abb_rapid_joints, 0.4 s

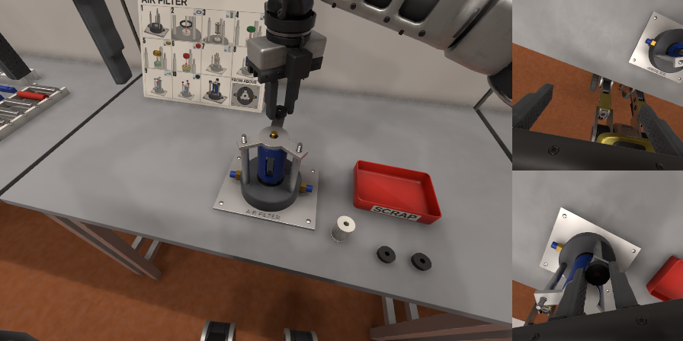R joints 95 12 -80 79 -88 101 -144, 470 -8 182, 0 1 -100, 52 -85 -1, 29. L joints -15 134 43 113 -43 90 -134, 331 229 314, 0 0 -100, 0 -100 0, 110. Torso joints 402. Base. Head 5 50. Camera 117 7 420, 64 6 -77, 9 -100 0
T_ROB_R: MoveAbsJ [94.6,11.7,-80.0,78.8,-87.5,101.2,-143.8], vmax, fine, tool0;
T_ROB_R: g_MoveTo 29.1;
T_ROB_L: MoveAbsJ [-15.4,133.9,43.0,113.3,-43.5,89.6,-134.0], vmax, fine, tool0;
T_ROB_L: g_MoveTo 110.0;
Set_torso [401.7];
Set_base [0.0,0.0,0.0];
Set_head [4.9,50.0];

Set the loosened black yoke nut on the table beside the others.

T_ROB_R: MoveAbsJ [94.6,11.7,-80.0,78.8,-87.5,101.2,-142.8], vmax, fine, tool0;
T_ROB_R: g_MoveTo 45.1;
Set_head [4.9,49.9];
